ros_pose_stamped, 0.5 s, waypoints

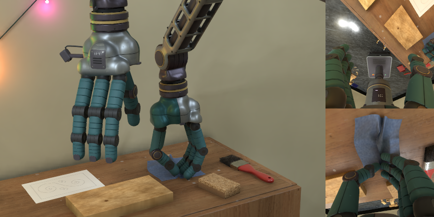R 721 -395 27, -4 -2 -100, -84 -55 4, 0, tips 0 -13 228, 37 16 232, 0 15 233, -37 16 232. L 757 -8 273, 0 0 -100, 0 -100 0, 202, tips 0 120 232, 37 -117 234, 0 -117 234, -37 -117 234. Camera 294 1079 677, 29 -91 -29, -95 -30 -3
right_pose: {position: {x: 0.7208, y: -0.3953, z: 0.0270}, orientation: {x: 0.880, y: -0.475, z: -0.014, w: 0.016}}
right_gripper: {position: 0.0000}
right_thumb: {thumb_x: 0.0000, thumb_y: -0.0133, thumb_z: 0.2279}
right_index: {index_x: 0.0368, index_y: 0.0156, index_z: 0.2324}
right_middle: {middle_x: 0.0000, middle_y: 0.0151, middle_z: 0.2327}
right_ring: {ring_x: -0.0368, ring_y: 0.0160, ring_z: 0.2324}
left_pose: {position: {x: 0.7570, y: -0.0077, z: 0.2731}, orientation: {x: -1.000, y: 0.000, z: 0.001, w: 0.001}}
left_gripper: {position: 0.2017}
left_thumb: {thumb_x: 0.0000, thumb_y: 0.1196, thumb_z: 0.2318}
left_index: {index_x: 0.0368, index_y: -0.1169, index_z: 0.2345}
left_middle: {middle_x: 0.0000, middle_y: -0.1169, middle_z: 0.2345}
left_ring: {ring_x: -0.0368, ring_y: -0.1169, ring_z: 0.2345}

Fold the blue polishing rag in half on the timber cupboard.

right_pose: {position: {x: 0.7211, y: -0.3954, z: 0.0280}, orientation: {x: 0.880, y: -0.475, z: -0.009, w: 0.012}}
right_gripper: {position: 0.0075}
right_thumb: {thumb_x: 0.0000, thumb_y: -0.0195, thumb_z: 0.2317}
right_index: {index_x: 0.0369, index_y: 0.0174, index_z: 0.2347}
right_middle: {middle_x: 0.0000, middle_y: 0.0179, middle_z: 0.2348}
right_ring: {ring_x: -0.0369, ring_y: 0.0183, ring_z: 0.2346}
left_pose: {position: {x: 0.7570, y: -0.0074, z: 0.2730}, orientation: {x: -1.000, y: 0.000, z: 0.000, w: 0.000}}
